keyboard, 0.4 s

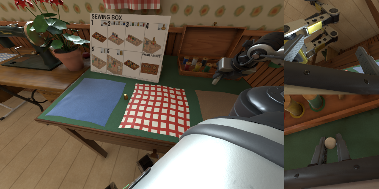R 380 279 391, 12 85 51, 97 0 -23, 19. L -360 211 -149, 35 93 14, -37 0 93, 110. Base. Head -35 46. Camera 1105, 0 72 69, 100 0 0

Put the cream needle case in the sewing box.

R> d7 r35 w3 x4
